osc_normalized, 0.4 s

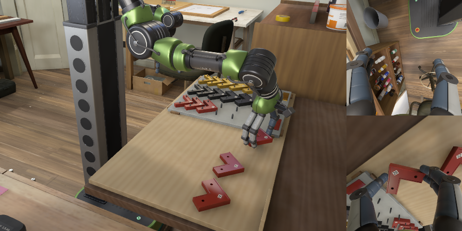R 649 -259 952, 1 0 -100, -44 -90 0, 69, tips 0 -43 145, 12 41 147, -12 47 146. L 137 202 917, 25 -10 -96, -94 22 -27, 126, tips 0 75 145, 12 -74 147, -12 -74 147. Base. Camera 713 -1052 1420, -35 81 -48, 91 41 3

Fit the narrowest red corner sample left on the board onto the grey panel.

[-0.369, 0.355, 0.052, -0.001, 0.008, -0.001, 0.13, 0.000, 0.000, 0.000, 0.000, 0.000, 0.000, 0.000, 0.000, 0.000, 0.000, 0.000, 0.000, 0.000, 0.000, 0.000, -1.00, 0.000, 0.000, 0.000, 0.000, 0.000, 0.000, 0.000, 0.000, 0.000, 0.000, 0.000, 0.000]
